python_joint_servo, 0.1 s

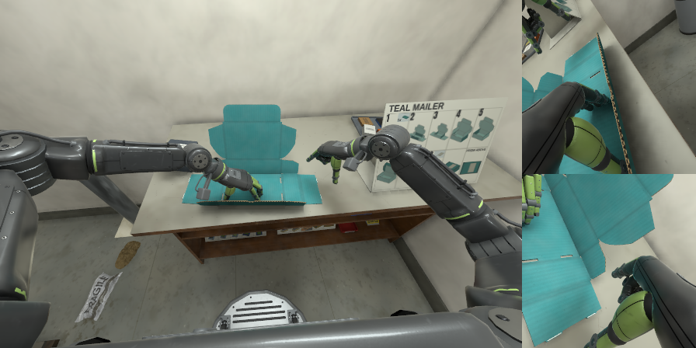R joints 37 56 -31 112 66 -67 3, 494 -240 909, 8 4 -100, 82 57 9, 71, tips 15 -12 123, 15 105 124, 6 43 74, -10 40 66, -21 39 60. L joints 94 33 -116 99 112 -33 -35, 438 35 840, 0 1 -100, -7 100 1, 96, tips 14 12 123, 21 -102 125, 4 -106 126, -13 -107 122, -28 -104 102. Torso joints 387. Base. Head -4 49. Camera 102 -7 1353, 66 -4 -75, -7 -100 0
right.servo_j([0.653, 0.969, -0.545, 1.947, 1.145, -1.177, 0.046])
right.gripper.move(0.071)
right.move_thumb(0.015, -0.012, 0.123)
right.move_index(0.015, 0.105, 0.124)
right.move_middle(0.006, 0.043, 0.074)
right.move_ring(-0.010, 0.040, 0.066)
right.move_little(-0.021, 0.039, 0.060)
left.servo_j([1.644, 0.571, -2.026, 1.735, 1.948, -0.575, -0.608])
left.gripper.move(0.096)
left.move_thumb(0.014, 0.012, 0.123)
left.move_index(0.021, -0.102, 0.125)
left.move_middle(0.004, -0.106, 0.126)
left.move_ring(-0.013, -0.107, 0.122)
left.move_little(-0.028, -0.104, 0.102)
torso.move(0.387)
base.move(0.000, 0.000, 0.000)
head.move(-0.069, 0.850)

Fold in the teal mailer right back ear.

right.move_middle(0.006, 0.043, 0.075)
left.move_thumb(0.015, 0.012, 0.123)
left.move_index(0.021, -0.106, 0.124)
left.move_middle(0.004, -0.106, 0.125)
base.move(-0.009, 0.000, 0.000)
